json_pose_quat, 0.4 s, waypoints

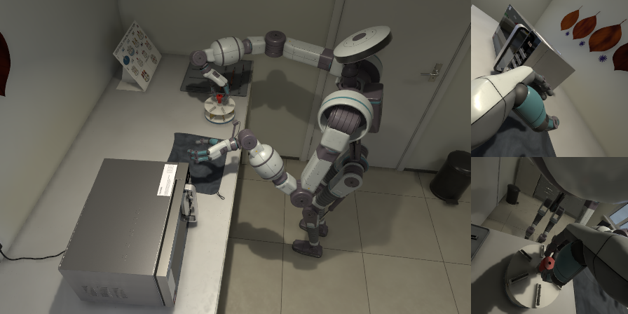R 728 9 144, 0 0 -100, -100 6 0, 34, tips 22 29 153, 34 82 155, 9 84 154. L 648 481 191, 97 0 -26, 0 -100 0, 56, tips 21 -20 153, 34 -96 154, 9 -96 154. Base. Camera 40 1543 1439, 24 -64 -73, -93 -37 2
{"right": {"position": [0.728, 0.009, 0.144], "rotation": [0.001, -0.687, 0.726, 0.001], "gripper": 0.034, "thumb": [0.022, 0.029, 0.153], "index": [0.034, 0.082, 0.155], "middle": [0.009, 0.084, 0.154]}, "left": {"position": [0.648, 0.481, 0.191], "rotation": [0.001, -0.793, 0.000, -0.609], "gripper": 0.056, "thumb": [0.021, -0.020, 0.153], "index": [0.034, -0.096, 0.154], "middle": [0.009, -0.096, 0.154]}, "base": [0.000, 0.000, 0.000]}

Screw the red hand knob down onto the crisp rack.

{"right": {"position": [0.727, 0.009, 0.143], "rotation": [0.000, -0.631, 0.776, 0.001], "gripper": 0.030, "thumb": [0.021, 0.030, 0.153], "index": [0.033, 0.079, 0.154], "middle": [0.009, 0.082, 0.153]}, "left": {"position": [0.647, 0.481, 0.191], "thumb": [0.022, -0.020, 0.153], "index": [0.034, -0.097, 0.154]}}
